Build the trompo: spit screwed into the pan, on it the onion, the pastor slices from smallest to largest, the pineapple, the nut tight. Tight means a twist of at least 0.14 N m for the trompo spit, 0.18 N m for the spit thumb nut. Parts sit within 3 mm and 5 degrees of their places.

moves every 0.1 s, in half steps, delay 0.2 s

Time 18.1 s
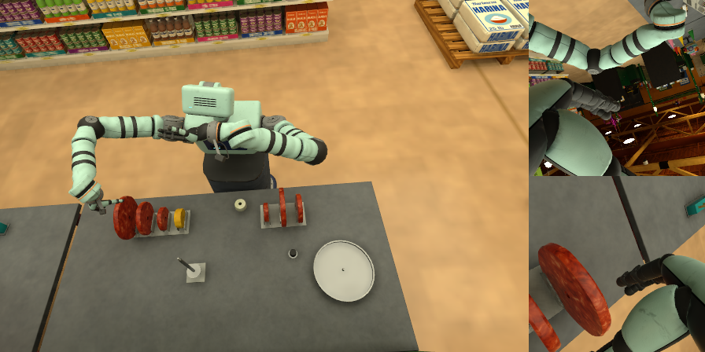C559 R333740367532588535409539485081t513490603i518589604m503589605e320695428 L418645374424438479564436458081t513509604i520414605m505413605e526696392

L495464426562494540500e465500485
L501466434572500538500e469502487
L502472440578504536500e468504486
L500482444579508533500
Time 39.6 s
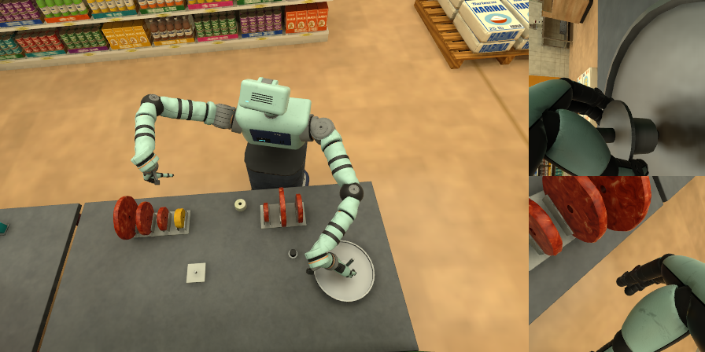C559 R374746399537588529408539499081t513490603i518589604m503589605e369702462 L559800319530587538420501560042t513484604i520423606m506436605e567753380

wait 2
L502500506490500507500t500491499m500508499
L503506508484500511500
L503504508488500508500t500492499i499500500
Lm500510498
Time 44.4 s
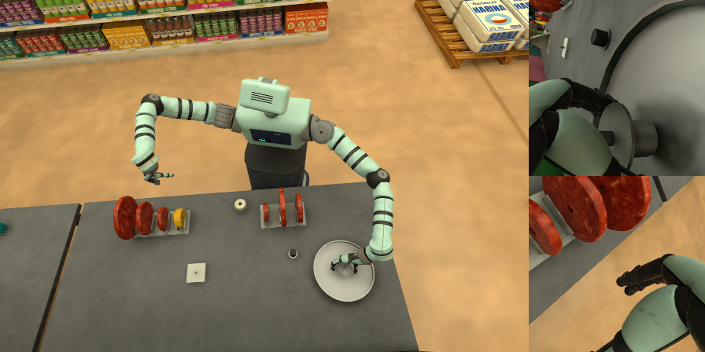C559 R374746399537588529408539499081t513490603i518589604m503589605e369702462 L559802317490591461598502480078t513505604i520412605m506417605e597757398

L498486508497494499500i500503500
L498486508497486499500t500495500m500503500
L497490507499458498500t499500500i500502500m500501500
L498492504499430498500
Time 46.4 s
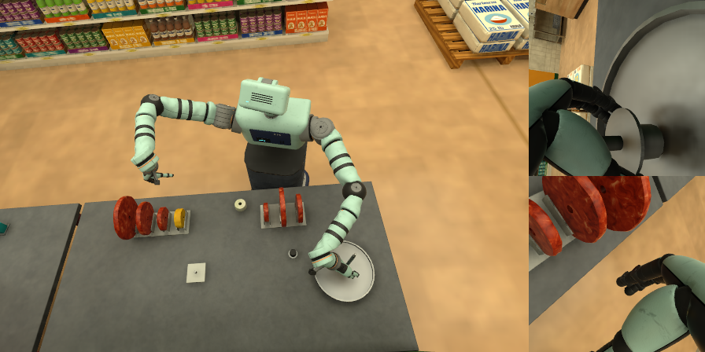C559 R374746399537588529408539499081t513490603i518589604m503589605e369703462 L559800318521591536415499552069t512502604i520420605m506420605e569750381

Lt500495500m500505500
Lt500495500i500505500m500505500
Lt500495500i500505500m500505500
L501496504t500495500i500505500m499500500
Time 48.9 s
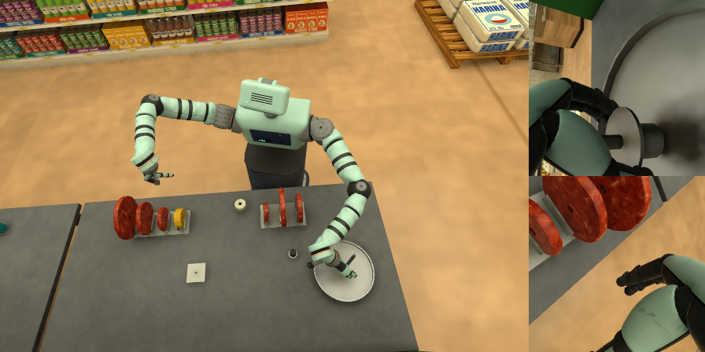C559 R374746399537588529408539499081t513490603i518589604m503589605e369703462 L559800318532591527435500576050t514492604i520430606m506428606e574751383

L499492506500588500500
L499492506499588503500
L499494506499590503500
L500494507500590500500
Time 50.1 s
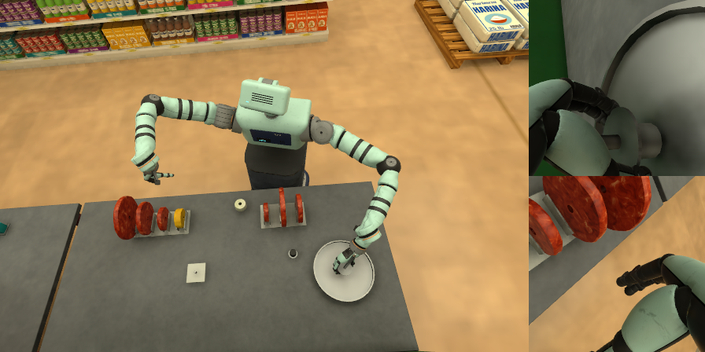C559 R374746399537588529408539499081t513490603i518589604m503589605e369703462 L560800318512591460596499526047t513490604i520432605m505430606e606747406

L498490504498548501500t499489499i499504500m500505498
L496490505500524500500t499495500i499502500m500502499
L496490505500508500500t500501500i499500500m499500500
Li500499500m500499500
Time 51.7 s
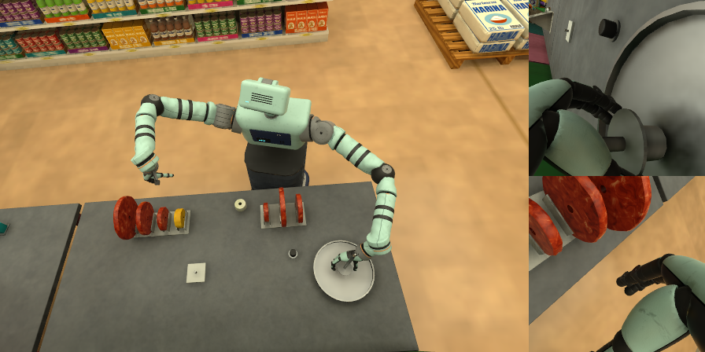C559 R374746399537588530408539499081t513490603i518589604m503589605e369703462 L559800318499591459600500497070t513502604i520420605m505420606e602754402

L494494502498414501500
L494496502498416501500
L494496499498412501500e477496474
L496494498497408499500
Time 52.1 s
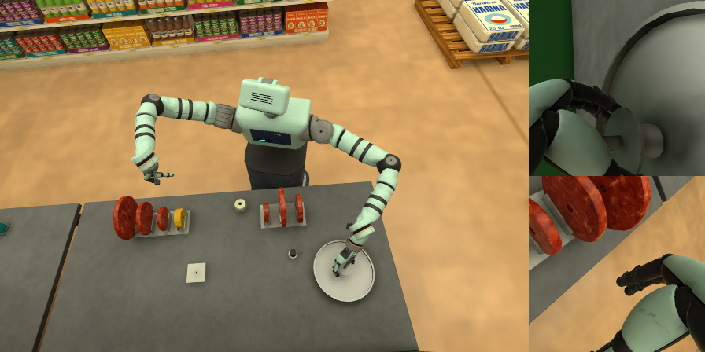C559 R374746400537588529408539499081t513490603i518589604m503589605e369703462 L559800318525591467581499559069t513502604i520420605m505420606e606745406

L498492497497402499500
L499496496499398498500
L499494496499398496500
L499494498499400496500
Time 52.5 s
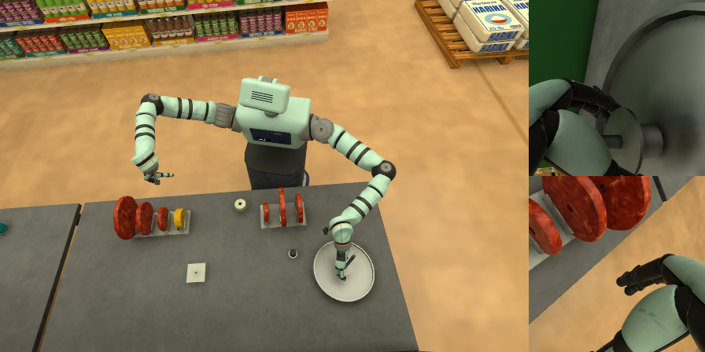C559 R374746400537588529408539499081t513490603i518589604m503589605e369702462 L559800318540591491522500598069t513502604i520420605m505420606e600746400

L499494498501398497500e407508440
L502494499501398497500
L502494499499402496500
L503494501501412497500
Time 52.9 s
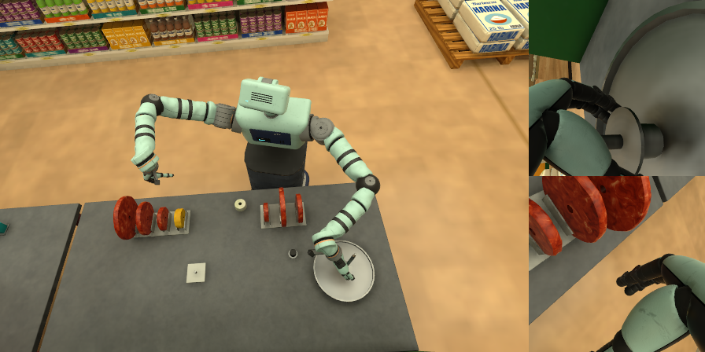C559 R374746399537588529408539499081t513490603i518589604m503589605e369702462 L559800318534591522447499585069t513502604i520420605m505420606e583749387

L502494503501434497500
L501494504501458497500t500495500i500505500m500503499
Lt500494500i500506500m500504499
L501496504500496500500t500494500i500505500m500505500
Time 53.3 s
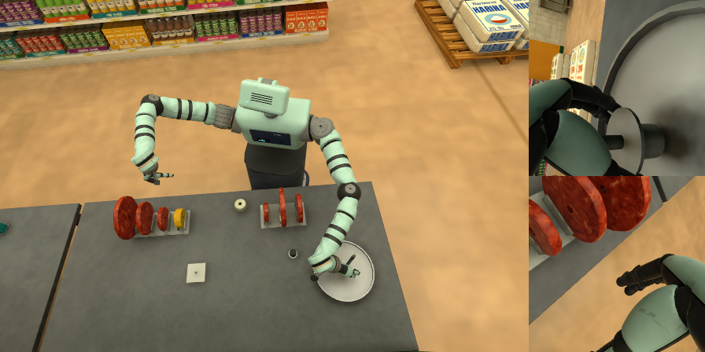C559 R374746399537588529408539499081t513490603i518589604m503589605e369703462 L559799318517591538409500541069t513501604i520420605m505420606e564749379

Lt500494500i500506500m500505500
Lt500494500i500506500m500505500
Lt500494500i500505500m500500501
Lt500497500i500501500m500502500
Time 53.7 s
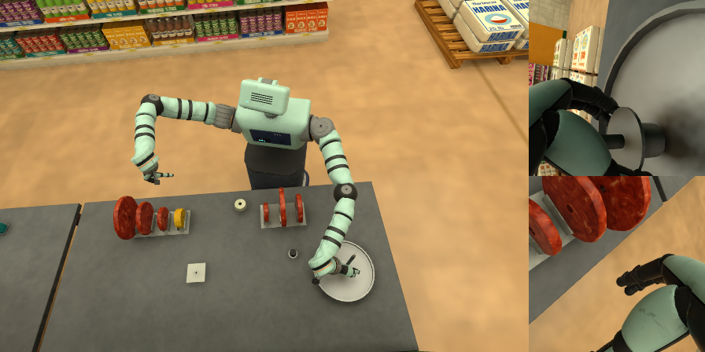C559 R374746399537588529408539499081t513490603i518589604m503589605e369703462 L559799318515591539407500536055t513494604i520427605m505425605e560749378

Lt500492500i499503500m500505500
Lt500487499i499506500m500508499
Lt500486499i499507500
Lt500485499i500508500m500509499
L501494504500506500500
L501494504500520500500
L499494506498540501500
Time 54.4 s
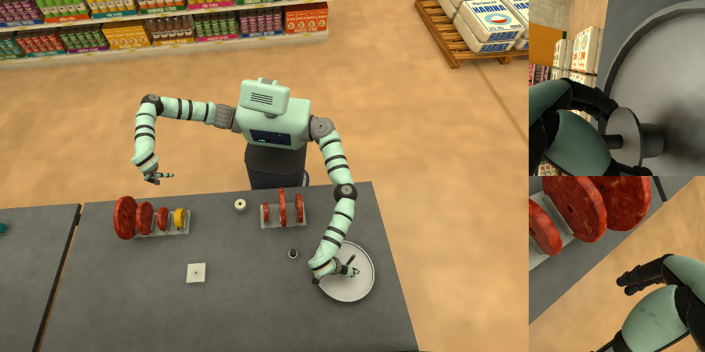C559 R374746399537588529408539499081t513490603i518589604m503589605e369703462 L559800318516591539407500537051t513491604i520430605m505427605e560749378

L499494506498566501500
L499494506500586500500
L498496508500592500500
L500496507500594500500
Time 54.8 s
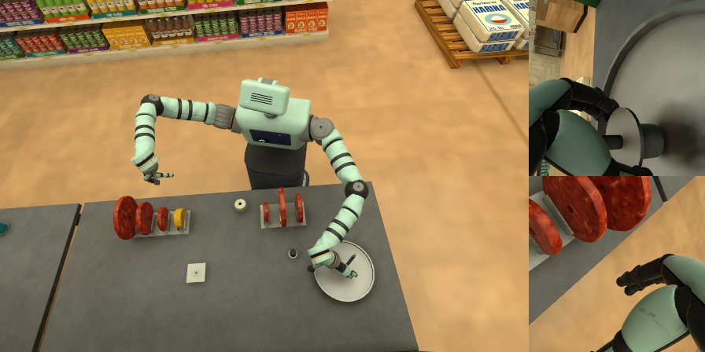C559 R374746399537588529408539499081t513490603i518589604m503589605e369703462 L559800318530591530429500570051t513492605i521430605m506427606e571749381

L500494507500596500500e579490550
L500494507501598502500
L502494506501598502500
L502496506499596503500
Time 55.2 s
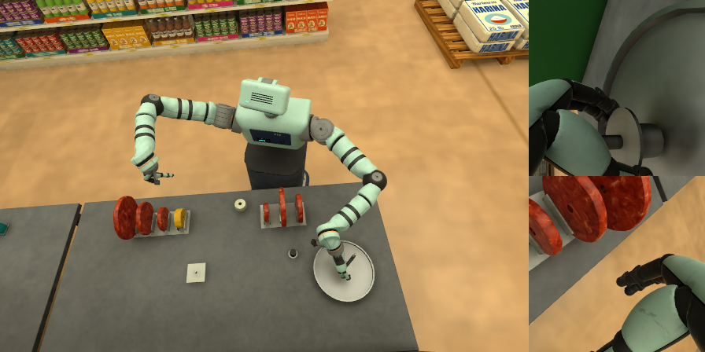C559 R374746399537588529408539499081t513490603i518589604m503589605e369702462 L559800318543590503494500600050t513491605i521430605m506427606e590749391

L502496506499596503500
L502494506501596502500
L502494503499588503500
L503492501499580503500
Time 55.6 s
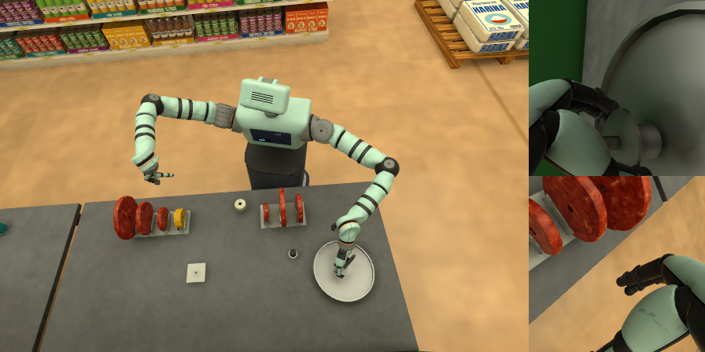C559 R374746399537588529408539499081t513490603i518589604m503589605e369702462 L559800318534591474563498577049t513491605i520431605m505428606e603745403

L504492499499584503500e495540493
L503492501499590503500
L501492502498574504500
L498492501499552503500t499488499i499504500m500505499
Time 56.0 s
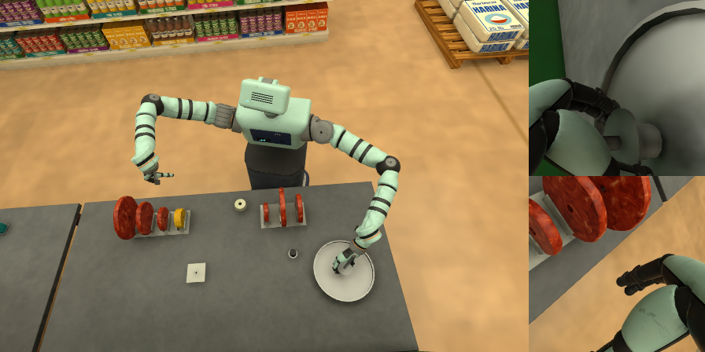C559 R374746399537588529408539499081t513490603i518589604m503589605e369702462 L560800318511591460597498523048t514491605i521432605m505429606e606747406

L497492502501528502500t499495500i499502500m500502500
L496492501501510502500t500501500i500499500m500499500
Lt500501500
Lt499501500i500498500m500498500
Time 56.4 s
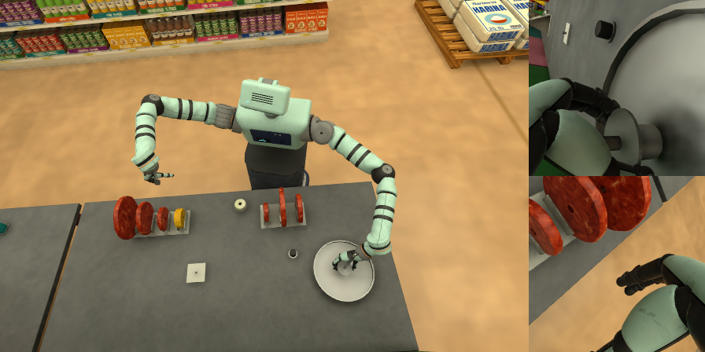C559 R374746399537588529408539499081t513490603i518589604m503589605e369703462 L560800318495591458599500489049t514492605i521432605m506428606e602754402

Lt499500500i500498500m500498500
Lt498502500i500495500m500496500
L499496503t498507500i499490500m500492500
Lt497508500i499492500m500495500
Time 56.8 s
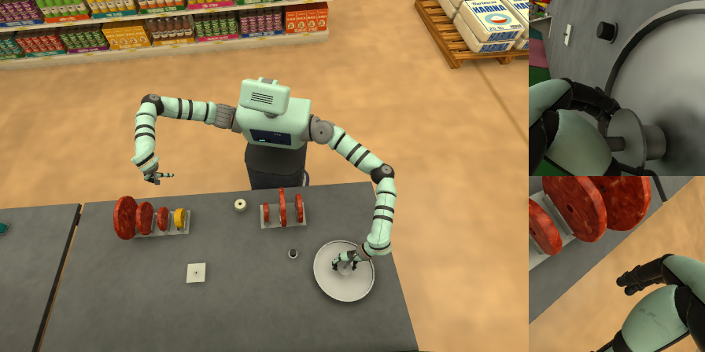C559 R374746399537588529408539499081t513490603i518589604m503589605e369703462 L559800318495591458599500489055t515495605i521429605m506426606e601754401

Lt498505500
Lt499501500
L499498503500488500500t500499500
L499498503500470500500
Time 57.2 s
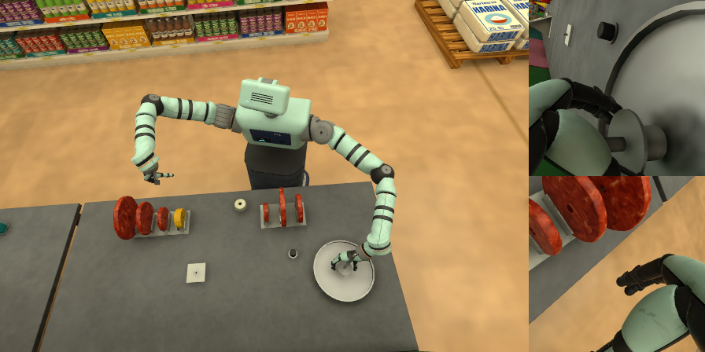C559 R374746399537588529408539499081t513490603i518589604m503589605e369703462 L559799318495591458599500489070t513503605i520420606m506420606e601754401

L499496503499442498500t500499500
L497496502499418498500
L495494503500412500500
L494494502498414501500
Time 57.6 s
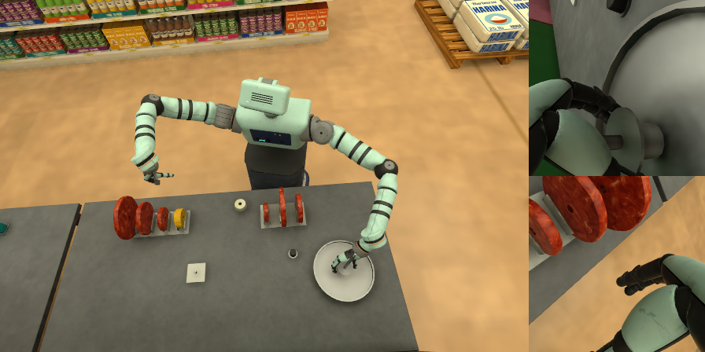C559 R374746399537588529408539499081t513490603i518589604m503589605e369703462 L560800318510591460598499522069t513502605i520420606m506420606e605751405

L493496500498414501500
L494496499498406501500
L498494497497398499500
L499492496496398498500
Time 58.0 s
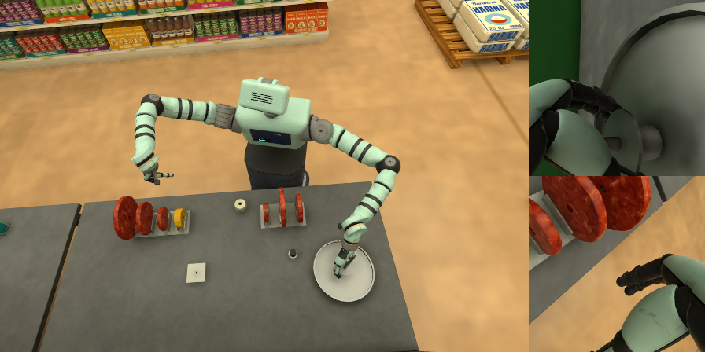C559 R374746399537588529408539499081t513490603i518589604m503589605e369703462 L559800318532591475563499578068t513501605i520420606m506420606e605744405

L499492496498398497500e427518436
L498494497501398497500e416512434
L499494498501398497500
L501496497501398497500
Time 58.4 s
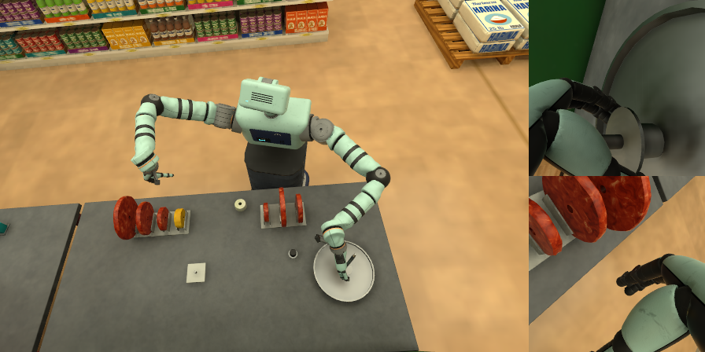C559 R374746399537588529408539499081t513490603i518589604m503589605e369702462 L559800318540591504490500600068t513501605i520420606m506420606e594748394

L502494499501400497500
L503494501501402497500
L503494501501416497500
L502494503501440497500
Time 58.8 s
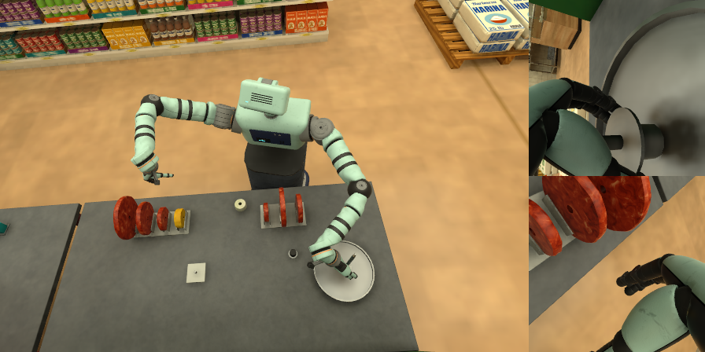C559 R374746399537588529408539499081t513490603i518589604m503589605e369703462 L559800318526591532423499564068t513501605i520420606m506420606e574750383

L502494506501464497500t500496500i500504500m500504500
hold
Li500504500m500504500
L502496506500500500500t500497500i500504500m500505500
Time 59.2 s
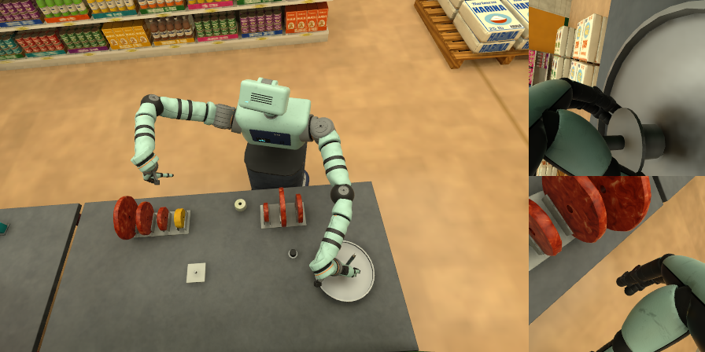C559 R374746399537588529408539499081t513490603i518589604m503589605e369703462 L559800318512591540404500529064t513499605i520422606m506422606e557750378

Lt500497500i500504500
Lt500497500i500504500m500505500
Lt500497500i500504500m500500499
L499496506t500497500i500505500
Lt499500500i500499500
Lt500497500i500501500m500504500
Lt500492500i499504500m499507500
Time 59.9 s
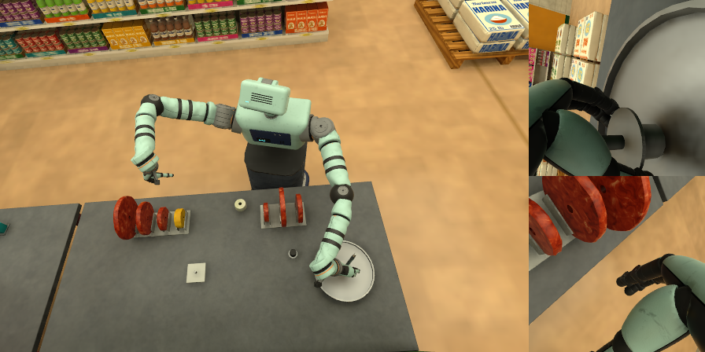C559 R374746399537588529408539499081t513490603i518589604m503589605e369703462 L559800318512591541404500529054t513494605i520429605m506426605e556750378

Lt501487499i499507500m499508499
Lt500488499i499507500m500508499
Lt500487499i500508500m500509499
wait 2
L501494504500514500500
L499494506500532500500
L497494507500554500500
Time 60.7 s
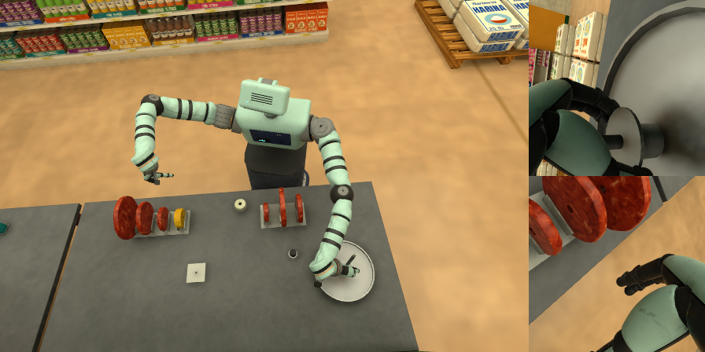C559 R374746399537588529408539499081t513490603i518589604m503589605e369703462 L559800318513591540405500530050t513492605i521431606m505428606e556750378

L497494507500574500500
L497494507498584501500
L497494507498588501500
L497494507501588502500
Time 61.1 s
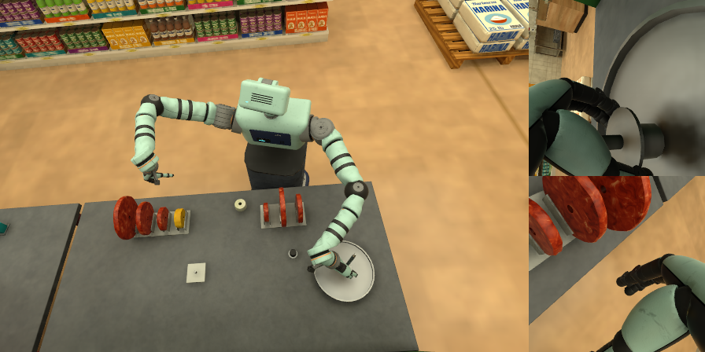C559 R374746399537588529408539499081t513490603i518589604m503589605e369703462 L559800318530591530429500570050t513492605i521431606m505428606e571750381

L497494507501588502500e571490543
L500494507500588500500
L500494507498588501500
L500494507499588503500
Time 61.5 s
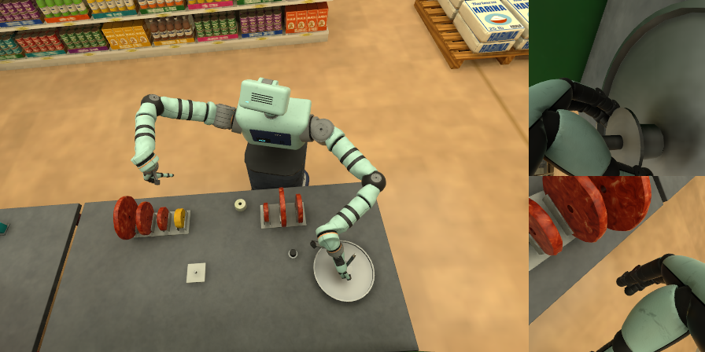C559 R374746399537588529408539499081t513490603i518589604m503589605e369703462 L559800318542590505489500599050t513492605i521431606m505428606e589749391

L502496506501590502500
L502496506501590502500
L502494506501588502500
L503494505501584504500
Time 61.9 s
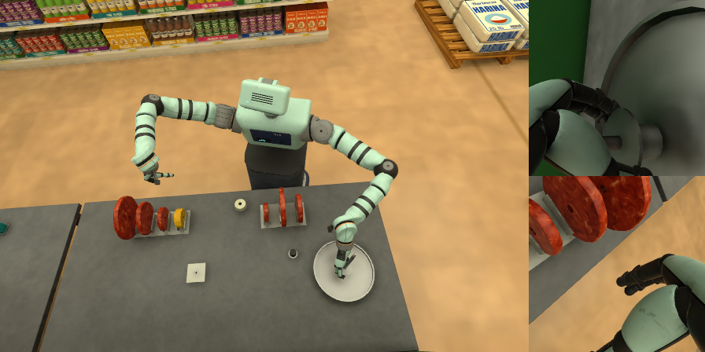C559 R374746399537588529408539499081t513490603i518589604m503589605e369703462 L559800318536590478555499584049t513491605i521432606m505428606e602746402

L504494502501580504500
L504492502498582501500
L501492502498584501500
L501492502499568503500t499487498i498504499m501507498
